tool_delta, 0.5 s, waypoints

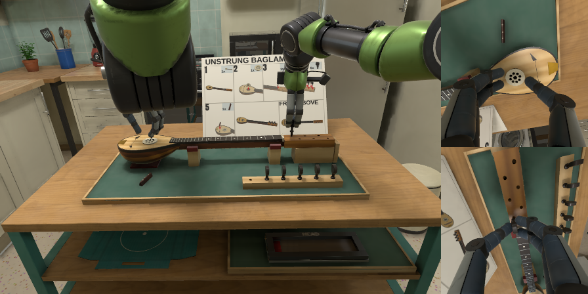R 185 281 722, -1 100 -5, -13 -5 -99, 3, tips 0 -10 145, 12 10 147, -12 11 146. L -219 284 710, 0 100 0, -92 0 39, 34, tips 0 26 145, 12 -25 146, -12 -25 147. Base. Camera 1289, -2 44 90, 100 5 0

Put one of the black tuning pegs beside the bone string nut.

R500500506500500500497t500507497i500496498m500494498 L499500501500500500499t500500500i500500500m500500500 B500500500
